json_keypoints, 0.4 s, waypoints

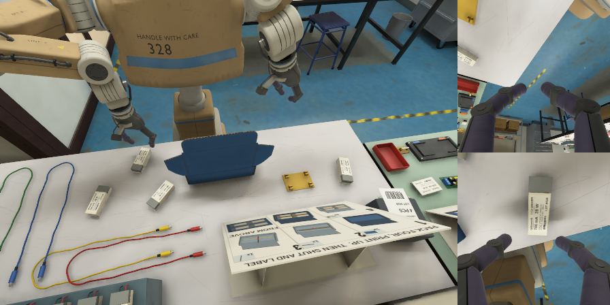R 270 -185 78, 0 0 -100, -32 -95 0, 58, tips 0 -38 146, 0 37 147. L 291 294 251, -24 36 -90, -84 -55 1, 18, tips 0 18 146, 0 -17 146. Base. Camera 738 47 659, -55 9 -83, 15 99 1
{"right": {"points": [270.0, -185.0, 198.0, 282.4, -148.2, 78.0, 257.9, -221.9, 78.0], "thumb": [0.0, -37.5, 146.2], "index": [0.0, 36.8, 146.8]}, "left": {"points": [320.0, 250.2, 358.7, 274.7, 283.2, 250.9, 306.7, 304.1, 250.5], "thumb": [0.0, 17.7, 146.3], "index": [0.0, -17.1, 146.5]}, "base": [0.0, 0.0, 0.000]}

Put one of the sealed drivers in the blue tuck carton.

{"right": {"points": [271.1, -193.4, 147.4, 283.6, -156.3, 27.5, 259.0, -230.2, 27.4], "thumb": [0.0, -37.4, 146.2], "index": [0.0, 37.1, 146.9]}, "left": {"points": [320.0, 250.1, 358.6, 274.6, 283.2, 250.9, 306.6, 304.0, 250.5], "index": [0.0, -17.1, 146.4]}, "base": [-0.1, -0.1, 0.000]}
